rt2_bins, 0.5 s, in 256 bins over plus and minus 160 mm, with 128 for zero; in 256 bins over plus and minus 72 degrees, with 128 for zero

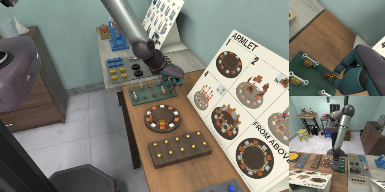R 596 116 26, 1 -1 -100, 100 2 1, 0, tips 15 37 124, 16 52 126, 7 43 72, -10 40 63, -21 40 57. Base. Camera 357 -486 525, 15 75 -64, 97 -24 -7

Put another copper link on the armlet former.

0 126 123 162 129 128 137 255 128 129 127 128 128 128 128 128 123 128 128 124 127 128 126 128 128 128
